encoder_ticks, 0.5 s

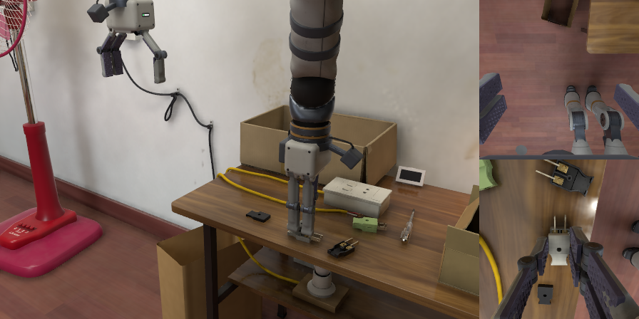R joints 128 5 15 74 -31 -31 -69, 496 -186 538, 0 0 -100, -100 -8 0, 24. L joints 164 5 13 96 -18 -43 20, 468 180 742, 0 0 -100, 0 -100 0, 120. Torso joints 337. Camera -112 -482 910, 76 54 -37, 58 -81 0
3507,2108,2216,2887,1691,1696,1257,24,3915,2108,2193,3145,1839,1561,2271,120,337

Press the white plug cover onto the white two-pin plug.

3488,2109,2214,2873,1689,1702,1254,0,3915,2108,2193,3145,1839,1561,2271,120,337
